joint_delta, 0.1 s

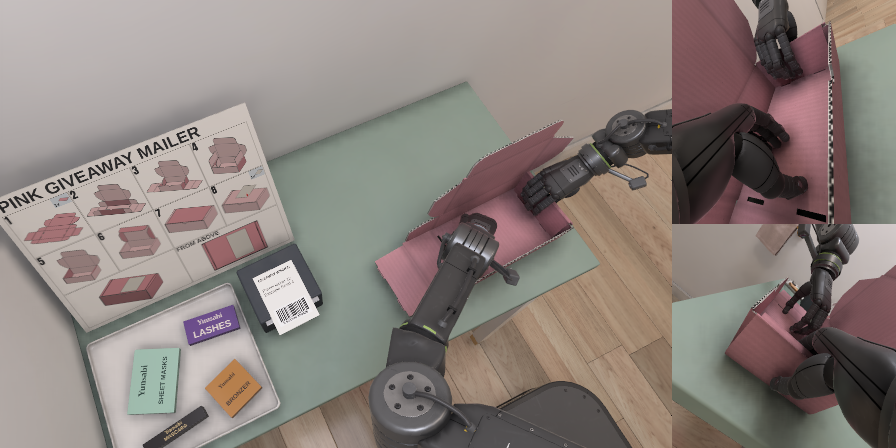R joints 82 27 -127 66 -4 41 70, 536 -76 806, -1 26 -97, -2 97 26, 10, tips 14 37 104, 18 58 105, 3 61 105, -10 60 102, -23 69 92. L joints 68 42 -96 94 69 -34 7, 517 91 813, -4 -2 -100, -62 79 1, 45, tips 13 -11 104, 18 -68 105, 3 -69 105, -10 -69 102, -24 -71 91. Torso joints 733. Base. Camera 296 489 1738, 38 -17 -91, -43 -90 0

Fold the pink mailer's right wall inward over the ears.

R499500501499501501499490t499515494i500487496m500500500r500494498l499500500 L487491498482493514495501t500501500i500499500r500500500 B500500500
